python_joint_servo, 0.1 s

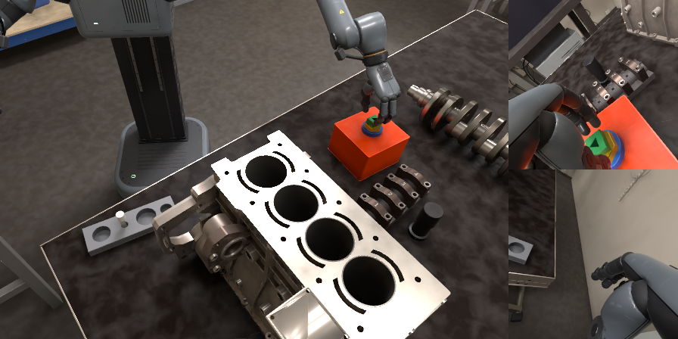R joints 28 55 -10 129 47 -98 44, 543 -250 947, 0 0 -100, 100 0 0, 96, tips 17 -13 122, 29 106 123, 6 107 125, -18 107 121. L joints 37 116 -65 92 102 -29 20, 473 691 866, 0 1 -100, -90 -43 -1, 37, tips 16 -20 124, 26 -74 125, 6 -74 125, -13 -41 58. Torso joints 522. Camera 1214 274 1568, -63 8 -77, 10 100 3
right.servo_j([0.487, 0.956, -0.179, 2.253, 0.826, -1.718, 0.766])
right.gripper.move(0.096)
right.move_thumb(0.017, -0.013, 0.122)
right.move_index(0.029, 0.106, 0.123)
right.move_middle(0.006, 0.107, 0.125)
right.move_ring(-0.018, 0.107, 0.121)
left.servo_j([0.654, 2.028, -1.140, 1.608, 1.787, -0.514, 0.343])
left.gripper.move(0.037)
left.move_thumb(0.016, -0.020, 0.124)
left.move_index(0.026, -0.074, 0.125)
left.move_middle(0.006, -0.074, 0.125)
left.move_ring(-0.013, -0.041, 0.058)
torso.move(0.522)

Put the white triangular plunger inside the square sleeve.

left.servo_j([0.648, 2.147, -1.137, 1.788, 1.786, -0.477, 0.373])
left.gripper.move(0.043)
left.move_thumb(0.016, -0.017, 0.124)
left.move_index(0.027, -0.077, 0.125)
left.move_middle(0.006, -0.077, 0.125)
left.move_ring(-0.013, -0.040, 0.064)
